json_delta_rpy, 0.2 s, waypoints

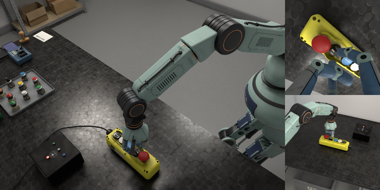R 573 291 105, 1 1 -100, 82 -57 0, 28, tips 0 28 102, 16 9 146, -17 9 146. Camera 498 832 947, 5 -70 -72, -100 0 -7

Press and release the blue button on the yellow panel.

{"arm": {"position": {"x": -0.1, "y": 0.0, "z": 0.1}, "rotation": {"roll": 0.0, "pitch": 0.1, "yaw": -0.2}, "thumb": {"thumb_x": 0.0, "thumb_y": -0.1, "thumb_z": 0.1}, "index": {"index_x": 0.3, "index_y": 0.3, "index_z": 0.1}, "middle": {"middle_x": 0.4, "middle_y": -0.4, "middle_z": -0.1}}}
